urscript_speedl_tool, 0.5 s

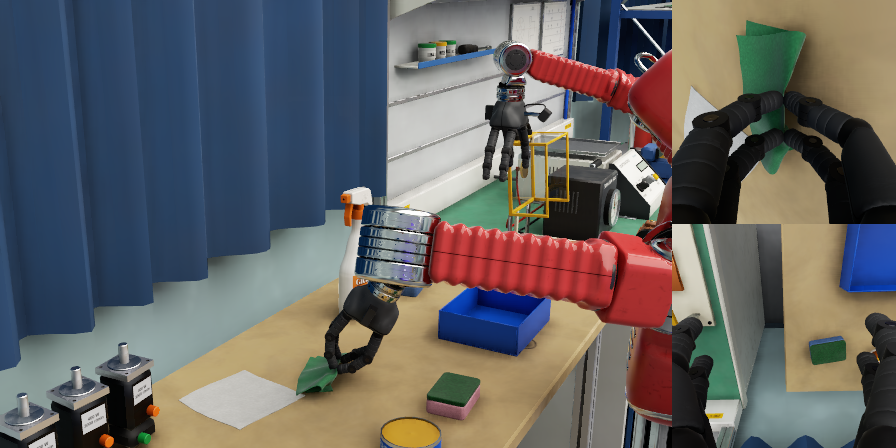R 371 390 1758, 0 100 0, -52 0 -86, 126, tips 18 -74 147, 18 74 147, -18 74 147, -18 -74 147. L 6 631 1312, -46 88 10, 86 48 -19, 0, tips 18 6 147, 18 -9 147, -18 -7 147, -18 7 147. Camera 1517, 0 28 96, 100 0 0

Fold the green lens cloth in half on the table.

speedl(in_tool([0.000, 0.000, 0.000, 0.00, 0.00, 0.00]), a=5) # right
rq_move(0) # right
set_thumb([0.000, 0.000, 0.000]) # right
set_index([0.000, 0.000, 0.000]) # right
set_middle([0.000, 0.000, 0.000]) # right
set_ring([0.000, 0.000, 0.000]) # right
speedl(in_tool([0.001, 0.060, -0.003, -0.10, 0.01, -0.01]), a=5) # left
rq_move(255) # left
set_thumb([0.000, 0.000, 0.000]) # left
set_index([0.000, 0.000, 0.000]) # left
set_middle([0.000, 0.000, 0.000]) # left
set_ring([0.000, 0.000, 0.000]) # left
